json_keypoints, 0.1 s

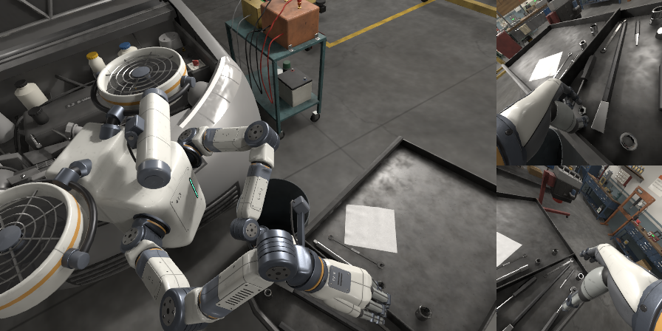R 572 -218 1119, 10 10 -99, 100 0 10, 96, tips 15 -12 123, 21 106 124, 4 106 125, -13 107 122, -28 104 102. L 441 -104 857, 10 -20 -98, -92 -40 -1, 15, tips 15 -25 125, 15 -68 125, 6 -43 74, -10 -40 66, -22 -39 59. Camera 512 -434 1744, -26 59 -76, 96 26 -12
{"right": {"points": [560.7, -229.1, 1237.9, 514.4, -217.6, 1113.4, 629.9, -217.7, 1124.6], "thumb": [14.9, -11.9, 123.1], "index": [21.1, 105.6, 124.2], "middle": [3.9, 106.2, 125.3], "ring": [-12.6, 106.7, 121.6], "little": [-28.2, 104.4, 102.2]}, "left": {"points": [429.2, -79.8, 973.8, 424.5, -110.7, 856.6, 457.0, -96.4, 856.9], "thumb": [15.0, -25.3, 124.5], "index": [15.2, -68.2, 125.4], "middle": [6.5, -43.4, 74.4], "ring": [-9.9, -40.3, 66.5], "little": [-21.6, -38.8, 59.1]}}

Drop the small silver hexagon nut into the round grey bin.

{"right": {"points": [560.7, -229.0, 1237.9, 514.4, -217.6, 1113.4, 629.9, -217.6, 1124.5]}, "left": {"points": [429.4, -79.8, 965.8, 424.6, -110.7, 848.6, 457.4, -96.3, 848.9], "thumb": [14.7, -24.9, 124.0], "index": [14.7, -68.3, 125.5], "middle": [6.3, -43.3, 74.2], "ring": [-10.0, -40.3, 66.0], "little": [-21.2, -38.9, 58.2]}}
